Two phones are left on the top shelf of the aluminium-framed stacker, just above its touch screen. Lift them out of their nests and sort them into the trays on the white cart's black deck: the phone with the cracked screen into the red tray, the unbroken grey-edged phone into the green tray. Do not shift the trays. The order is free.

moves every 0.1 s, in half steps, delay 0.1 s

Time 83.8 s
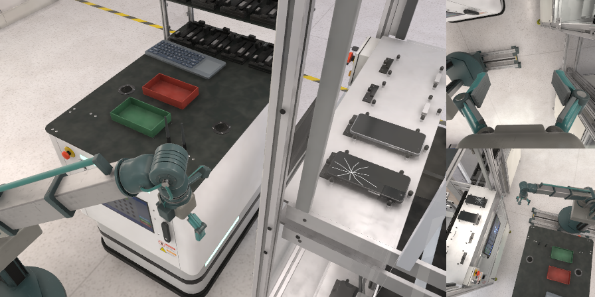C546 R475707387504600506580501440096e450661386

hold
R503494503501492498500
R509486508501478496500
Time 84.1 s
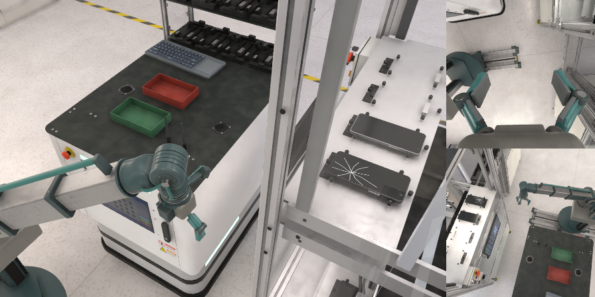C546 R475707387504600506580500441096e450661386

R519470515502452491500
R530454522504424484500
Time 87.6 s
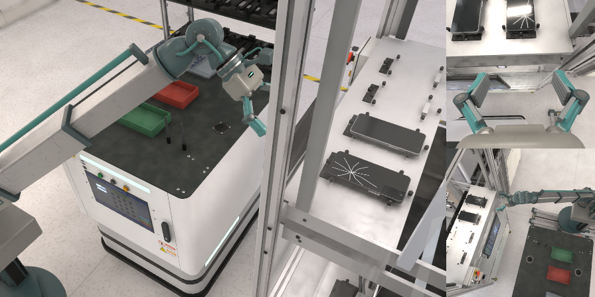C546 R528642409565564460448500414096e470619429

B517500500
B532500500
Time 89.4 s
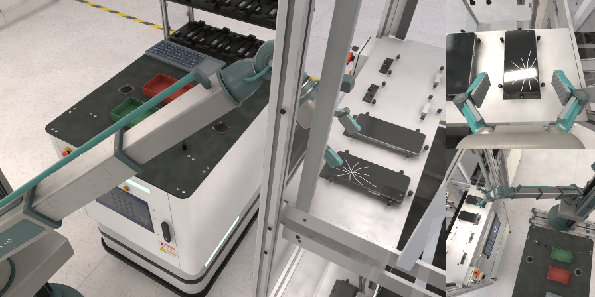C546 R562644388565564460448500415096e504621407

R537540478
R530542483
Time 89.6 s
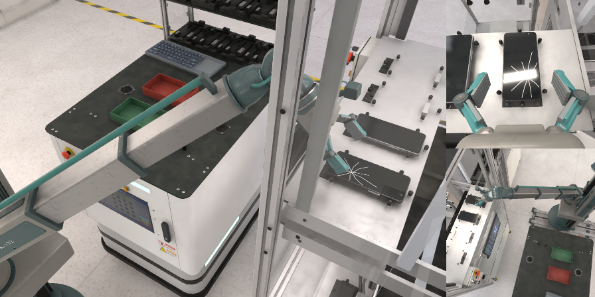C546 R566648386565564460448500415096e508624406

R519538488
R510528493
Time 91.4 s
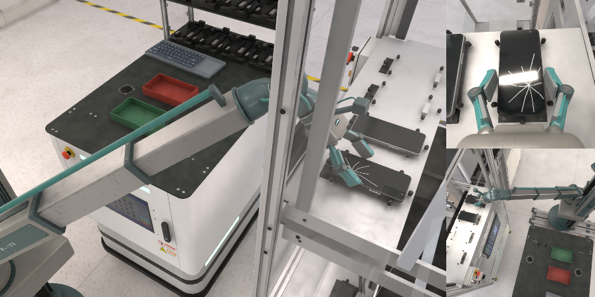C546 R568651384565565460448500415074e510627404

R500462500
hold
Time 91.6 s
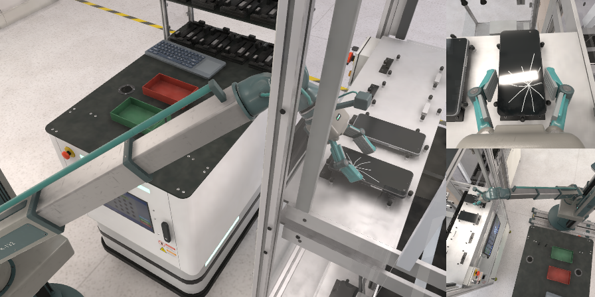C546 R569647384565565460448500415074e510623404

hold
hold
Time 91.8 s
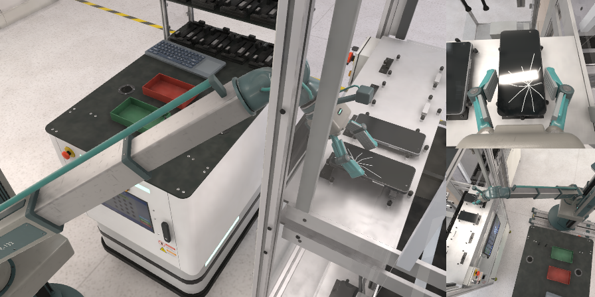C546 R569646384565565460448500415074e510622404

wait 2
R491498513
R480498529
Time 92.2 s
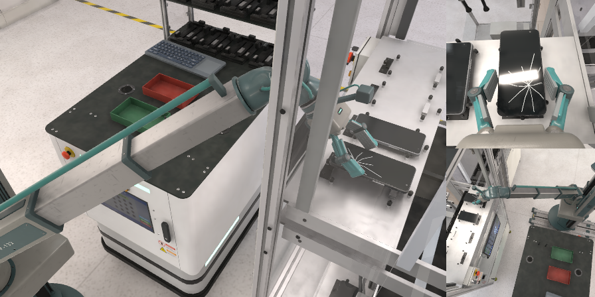C546 R569646384565564460448500415074e510622404

R459498558
R443498580
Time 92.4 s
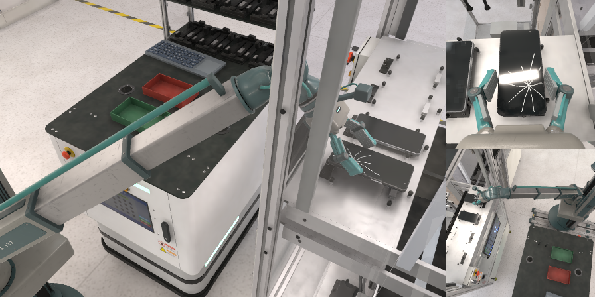C546 R567646387565564460448500415074e507622408

R430498601
R425496611
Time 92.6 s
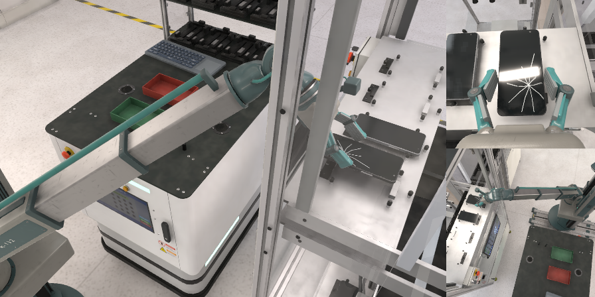C546 R562646394565564460448500415074e502622415

R422496614
R422496614
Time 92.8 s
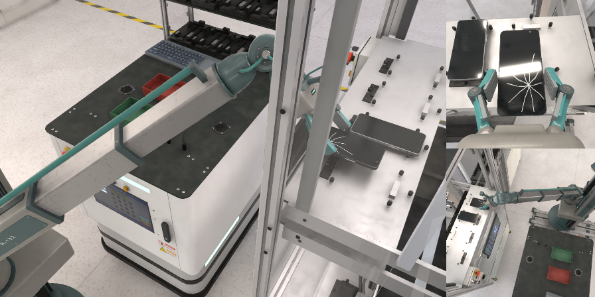C546 R553645406565564460448500415074e496622424

R422500614
R422504615
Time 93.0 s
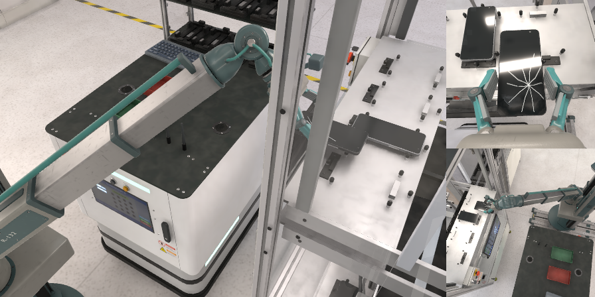C546 R548645413565564460448500415074e490623432

R422510615
R422514615
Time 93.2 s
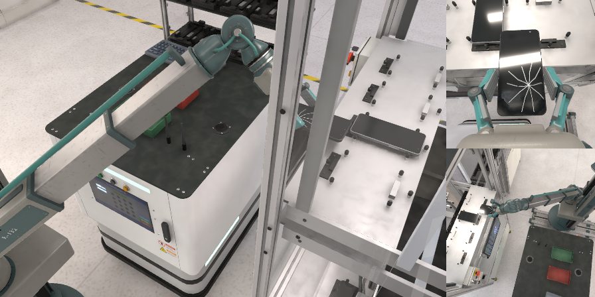C546 R542646423565564460448500415074e484623441

R422518614
R422522614
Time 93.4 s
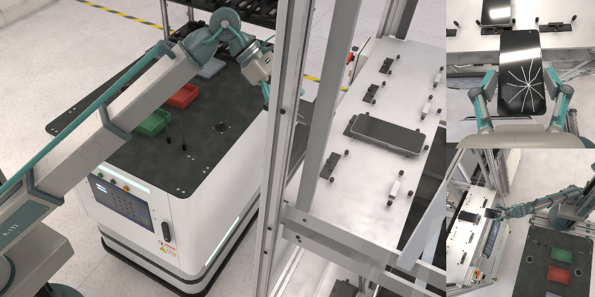C546 R535647433565564460448500415074e477625450

R423528611
R423532611
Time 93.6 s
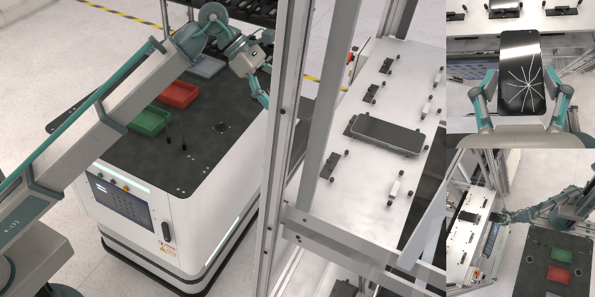C546 R528649443565564460448500415074e471627458

R425538611
R425540611501500502500
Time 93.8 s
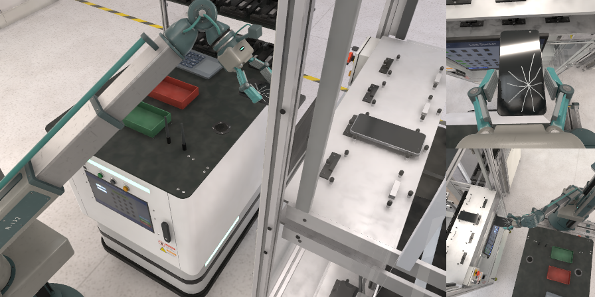C546 R520653454565564460448500415074e465630466

R424544609
R424546609501500504500
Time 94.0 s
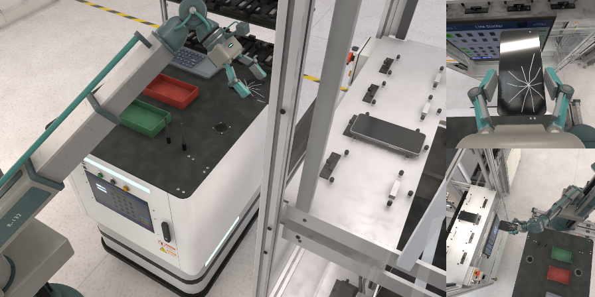C546 R516655461565565460448500415074e460633474

R426548606
R426550608503500503500
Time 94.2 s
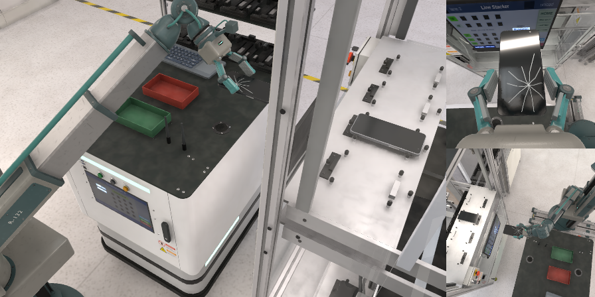C546 R508660473564565460448500415074e454636482

R428552607503500503500
R426550608503500503500
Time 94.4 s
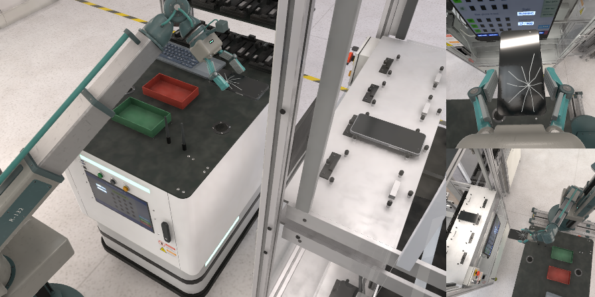C546 R503664480564566461448500415074e449640490

R426550606501498504500
R426550608501498504500
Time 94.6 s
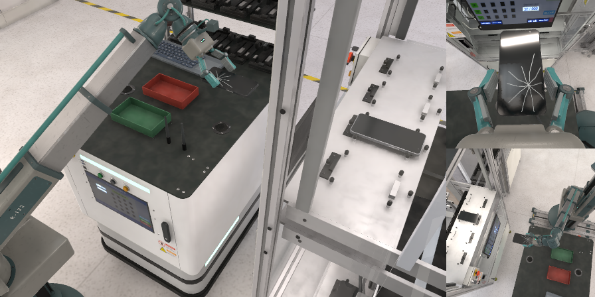C546 R497668489563567461448500415074e444643498

R426550606504500505500
R426550608
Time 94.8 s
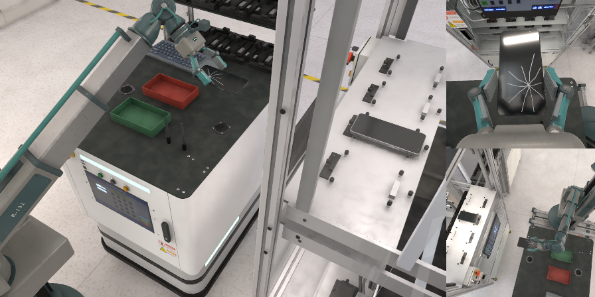C546 R490672498563568462448500414074e438647506

R426552608503500503500
R426550608501500504500
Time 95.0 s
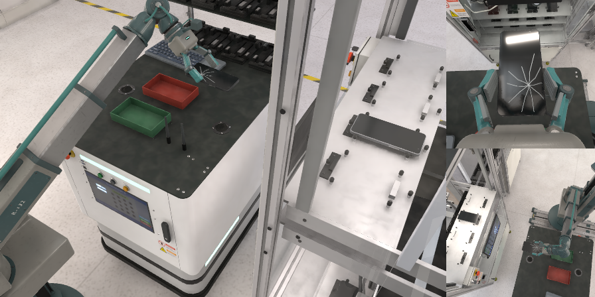C546 R484677507562569462448500415074e433650514

R426550606501500504500
R426550606503500503500
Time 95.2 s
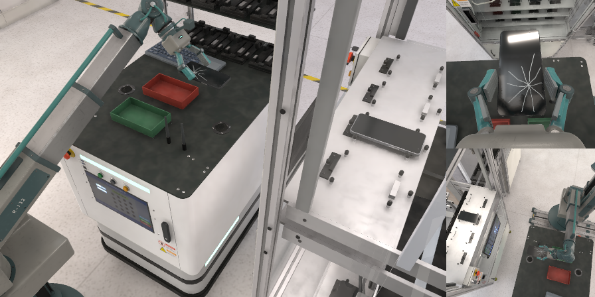C546 R478681517561569462448500415074e428654522

R426550608503498503500
R426550608503498503500
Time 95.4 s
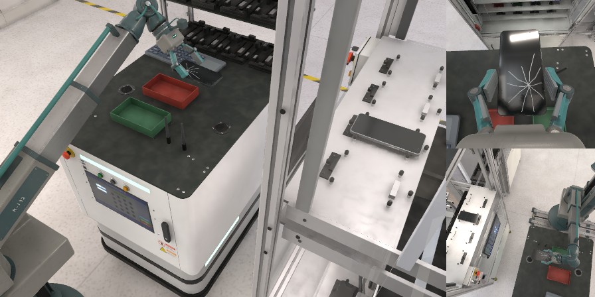C546 R472685526561570463448500415074e423657530

R426552608501500504500
R427552606501500504500
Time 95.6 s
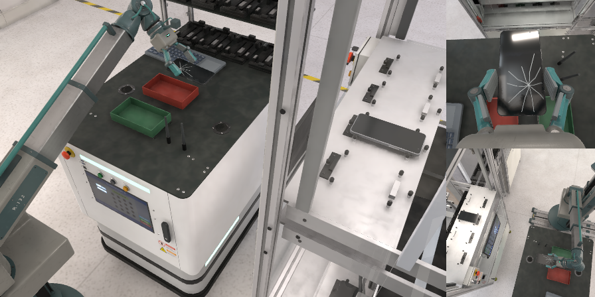C546 R465690535560571464448500414074e418660538

R429558603501500504500
R430562601503500503500
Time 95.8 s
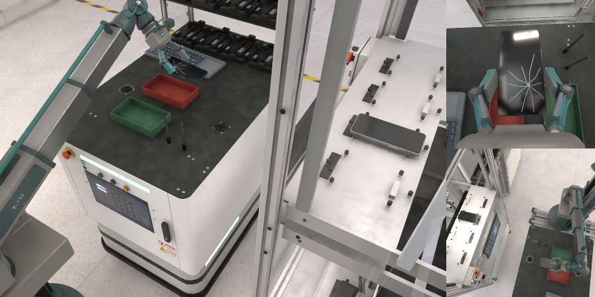C546 R459694544560572463448500415074e413664546

R433574596
R439584589
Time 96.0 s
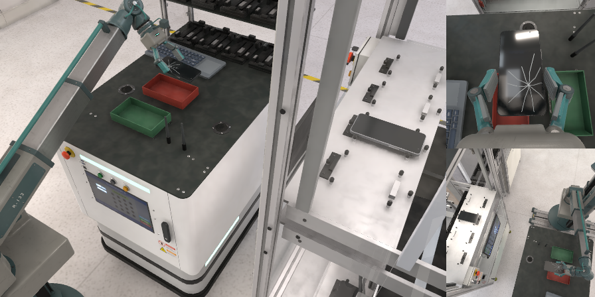C546 R452702555559572464448500414074e408669553

R451594571
R464596553
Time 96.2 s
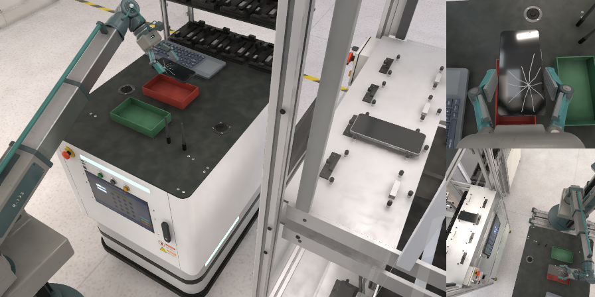C546 R448707560559573464448500415074e404676560

R478582530
R489560514
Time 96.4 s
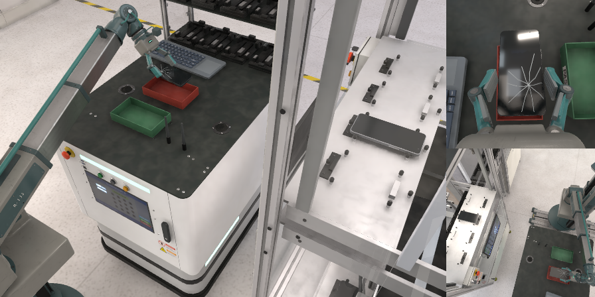C546 R445716564559573464448500415074e402683563

R497534505501500502500
hold
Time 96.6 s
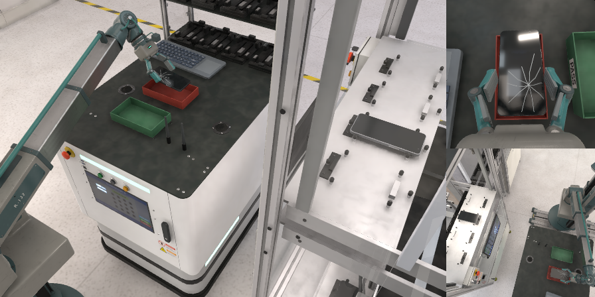C546 R444721565559573464448500415074e402686563

R500504500
hold
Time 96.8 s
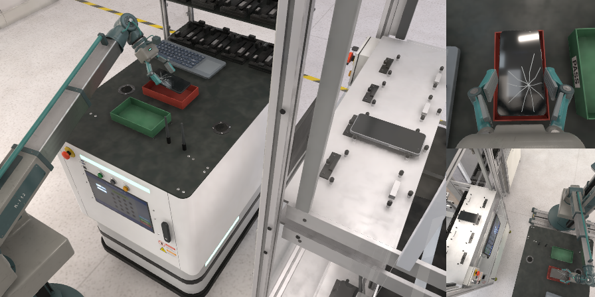C546 R445722565558573464448500415074e402686563

hold
hold
R499510502502500501500
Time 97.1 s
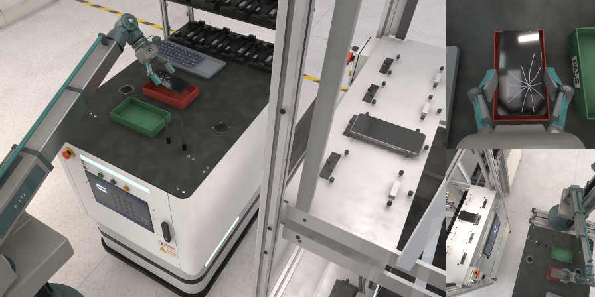C546 R444722565558573464448500414074e402686563

R500522506504500505500
R500532506
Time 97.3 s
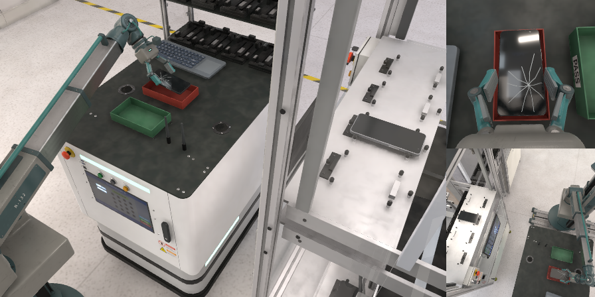C546 R444723566557574465448500414074e403687563

R499536504
R498536501
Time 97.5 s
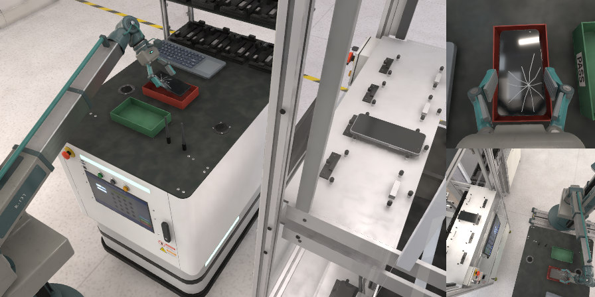C546 R444727566556575466448500414074e403690563

R498534501
R500530500
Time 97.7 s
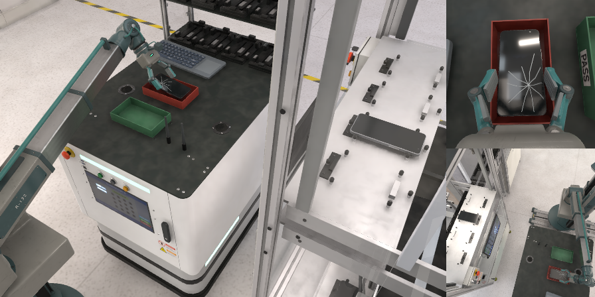C546 R444730566556575466448500415074e403692563

R500524500
R500518500
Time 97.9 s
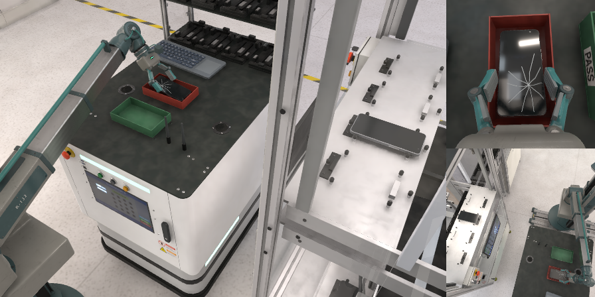C546 R444732566556575466448500415074e403694563

R500510500
R500506500
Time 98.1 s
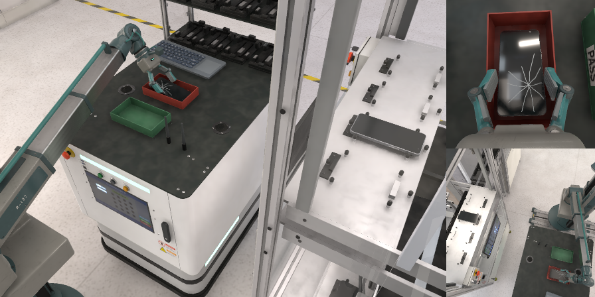C546 R444733566556575466448500415074e403696563

R500504500500500500514
hold
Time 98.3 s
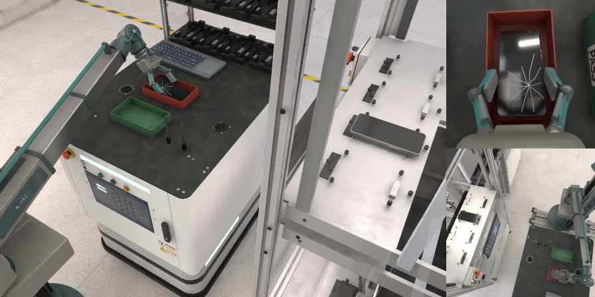C546 R444733566557575466448500414074e403696563

hold
hold
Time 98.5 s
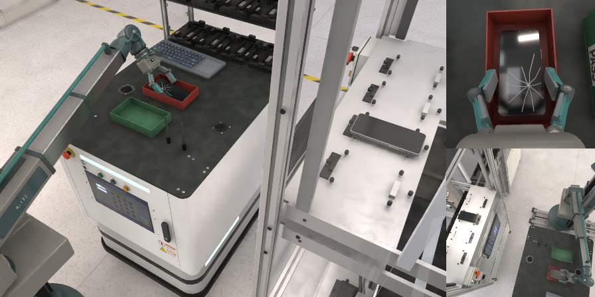C546 R444734566557575466448500414080e403696563

R500500500500500500496
hold
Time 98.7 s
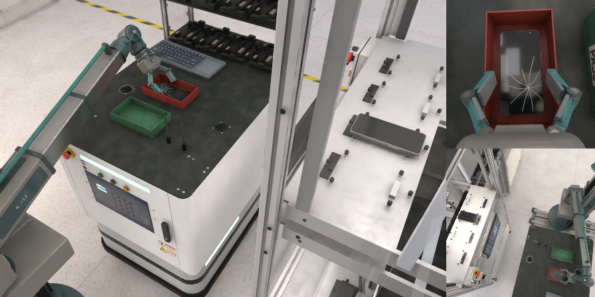C546 R444734566557575466448500414084e403696563

hold
hold
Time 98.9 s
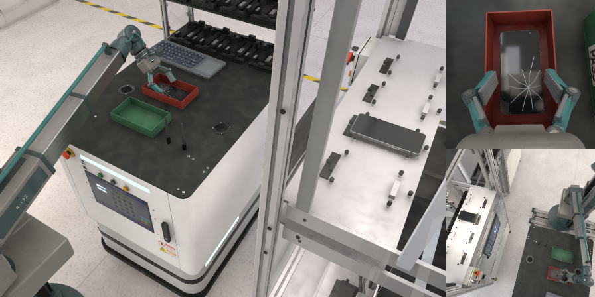C546 R444734566557575466448500414075e403696563

hold
R500486500
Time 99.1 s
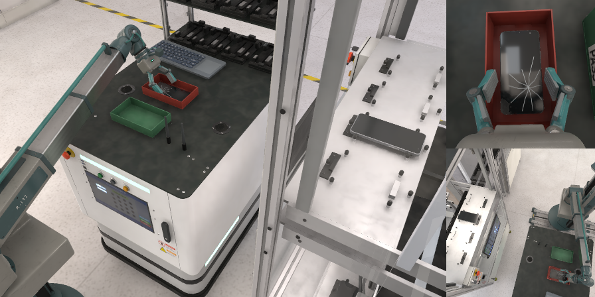C546 R444734566557575466448500414076e403696563

R500470500
R499444498
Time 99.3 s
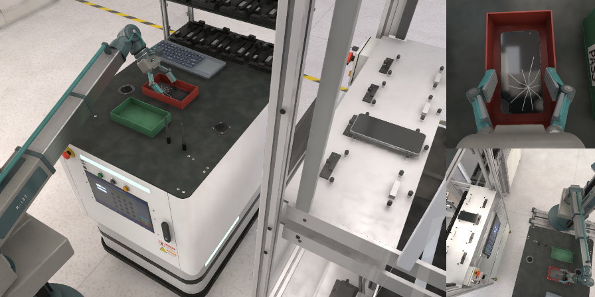C546 R444732566557575466448500414076e403694563

R501422498
R508398491
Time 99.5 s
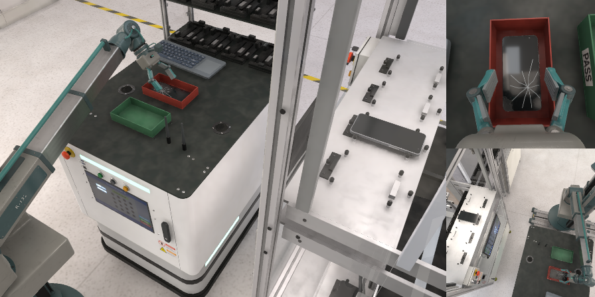C546 R444726566557575466448500414076e403689563

R516382483500500500519
R531380465499500498500
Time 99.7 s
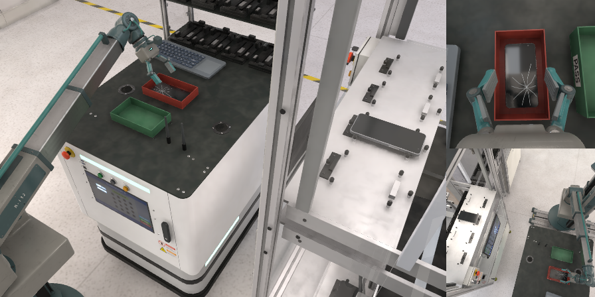C546 R445716565557575466448500414076e404680562

R547388448
R563406433
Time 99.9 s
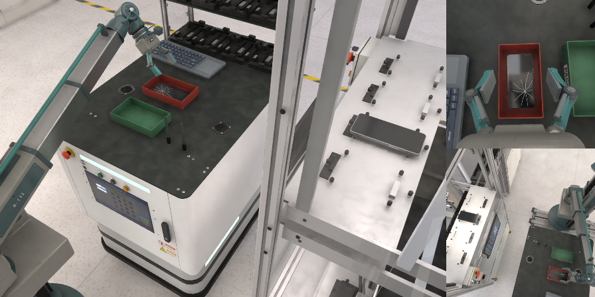C546 R449706561557575466448500414092e407672559

R576422421497500497500
R582436412
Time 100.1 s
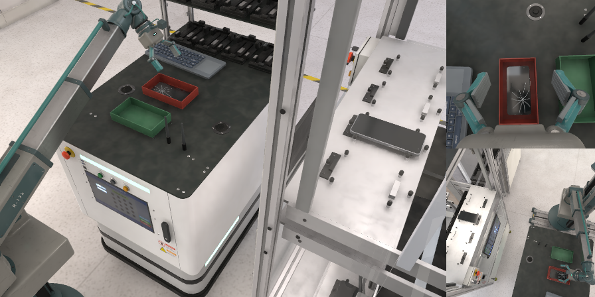C546 R455699555557575466448500414095e412666553

R585444407497500497500
R587446407
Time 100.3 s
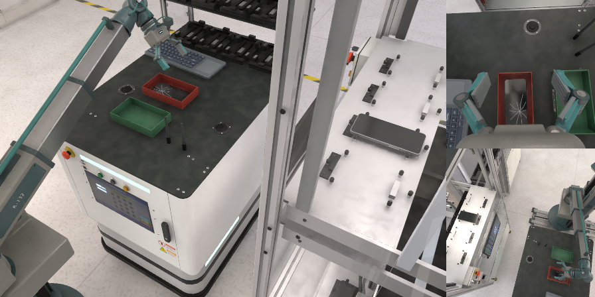C546 R464693545558574465448500414095e418661547

R587446407499500496500
R587446407
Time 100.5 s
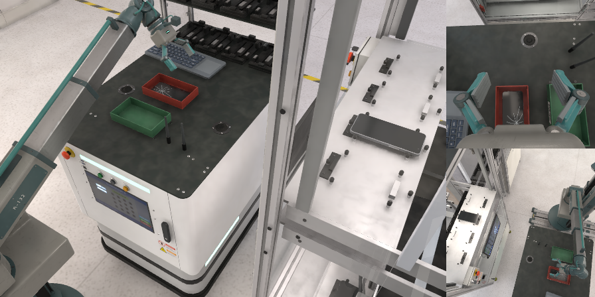C546 R470690539558573465448500414095e425658540

R586446405499500496500
R587448407497500497500
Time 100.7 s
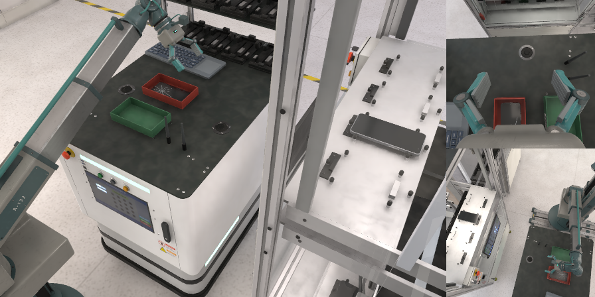C546 R477685531559573465448500414095e431654532

R587446407497500497500
R587448407497500497500
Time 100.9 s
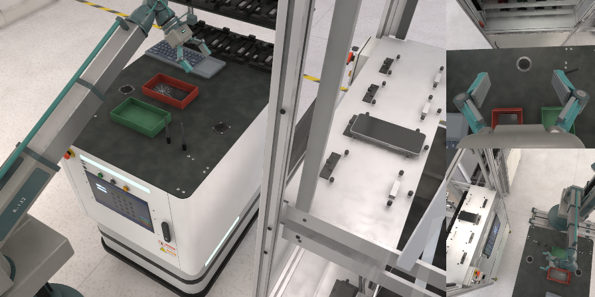C546 R484681523559572464448500414095e437650526

R587448407
R586446405499500496500
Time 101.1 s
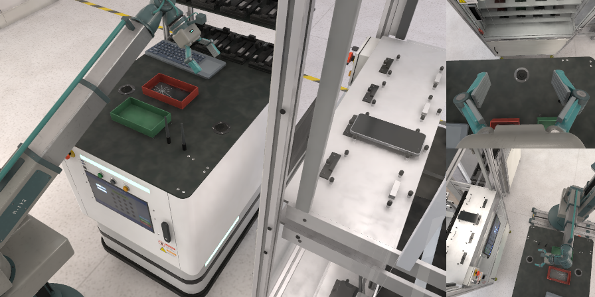C546 R492676515560572464448500414095e443647519

R587446407498500494500
R587446407
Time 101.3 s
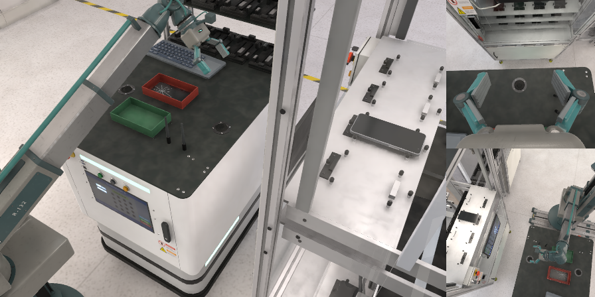C546 R499672507561571464448500414095e450643512

R587446407497500497500
R587446407497500497500
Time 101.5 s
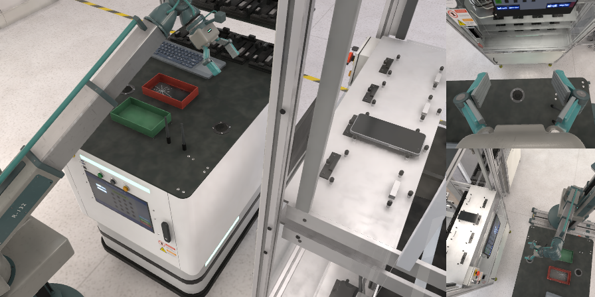C546 R507667499561570463448500414095e456639505

R587448407
R587448407497500497500
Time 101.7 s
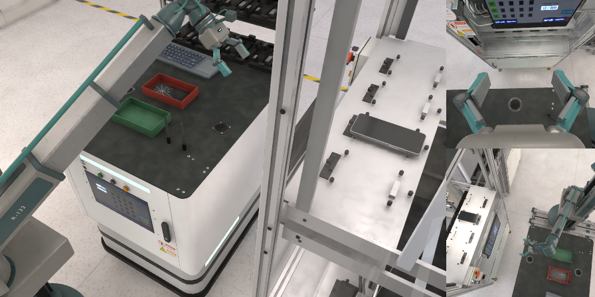C546 R514663491562569463449500414095e463635498

R586446405499500496500
R587446407499500496500
